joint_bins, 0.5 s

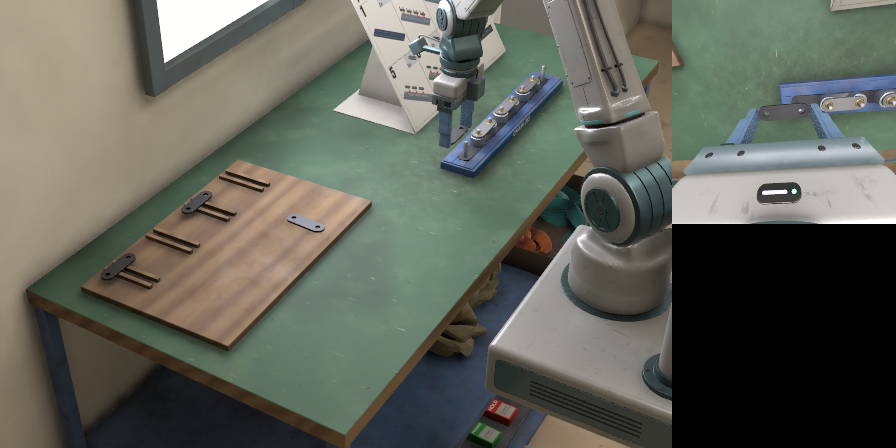R joints 25 28 -9 110 7 43 -38, 457 -253 88, 0 1 -100, 0 -100 -1, 74. Torso joints 494. Base. Camera -254 1257 1058, 44 -69 -58, -85 -53 -2

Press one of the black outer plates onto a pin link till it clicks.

145 139 127 118 131 126 112 147 128 128 128 128
